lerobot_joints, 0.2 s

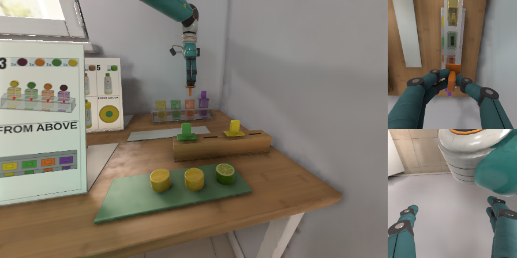R joints 161 -4 48 135 22 103 -7, 132 -310 430, 20 -9 -97, 44 90 1, 126, tips 0 -75 146, 12 74 147, -12 74 147. L joints 119 88 -110 60 -65 81 53, 532 572 172, 0 0 -100, 47 88 0, 7, tips 0 12 145, 12 -12 146, -12 -13 146. Torso joints 410. Base. Head 52 24. Camera 157 72 214, 57 72 -41, 78 -62 0
{"right_j1.pos": 161.0, "right_j2.pos": -3.9, "right_j3.pos": 48.3, "right_j4.pos": 134.9, "right_j5.pos": 22.1, "right_j6.pos": 102.9, "right_j7.pos": -6.7, "right_grip.pos": 100, "right_thumb_x.pos": 0.0, "right_thumb_y.pos": -74.9, "right_thumb_z.pos": 145.6, "right_index_x.pos": 11.5, "right_index_y.pos": 73.7, "right_index_z.pos": 146.7, "right_middle_x.pos": -11.5, "right_middle_y.pos": 73.7, "right_middle_z.pos": 146.7, "left_j1.pos": 118.6, "left_j2.pos": 88.2, "left_j3.pos": -110.0, "left_j4.pos": 59.5, "left_j5.pos": -64.8, "left_j6.pos": 81.2, "left_j7.pos": 53.2, "left_grip.pos": 6, "left_thumb_x.pos": 0.0, "left_thumb_y.pos": 11.6, "left_thumb_z.pos": 144.9, "left_index_x.pos": 11.5, "left_index_y.pos": -12.2, "left_index_z.pos": 146.0, "left_middle_x.pos": -11.5, "left_middle_y.pos": -12.8, "left_middle_z.pos": 145.8, "t1.pos": 410.5, "forward.pos": 0.0, "left.pos": 0.0, "turn_left.pos": 0.0, "pan.pos": 51.6, "tilt.pos": 24.0}

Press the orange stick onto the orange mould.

{"right_j1.pos": 160.9, "right_j2.pos": -3.9, "right_j3.pos": 48.3, "right_j4.pos": 134.9, "right_j5.pos": 22.1, "right_j6.pos": 102.9, "right_j7.pos": -6.7, "right_grip.pos": 100, "right_thumb_x.pos": 0.0, "right_thumb_y.pos": -74.9, "right_thumb_z.pos": 145.6, "right_index_x.pos": 11.5, "right_index_y.pos": 73.6, "right_index_z.pos": 146.8, "right_middle_x.pos": -11.5, "right_middle_y.pos": 73.6, "right_middle_z.pos": 146.8, "left_j1.pos": 117.9, "left_j2.pos": 88.5, "left_j3.pos": -110.1, "left_j4.pos": 60.6, "left_j5.pos": -65.0, "left_j6.pos": 80.0, "left_j7.pos": 53.7, "left_grip.pos": 0, "left_thumb_x.pos": 0.0, "left_thumb_y.pos": 1.3, "left_thumb_z.pos": 140.7, "left_index_x.pos": 11.5, "left_index_y.pos": -3.4, "left_index_z.pos": 142.2, "left_middle_x.pos": -11.5, "left_middle_y.pos": -4.9, "left_middle_z.pos": 142.8, "t1.pos": 410.5, "forward.pos": 0.1, "left.pos": 0.0, "turn_left.pos": 0.0, "pan.pos": 51.6, "tilt.pos": 24.0}
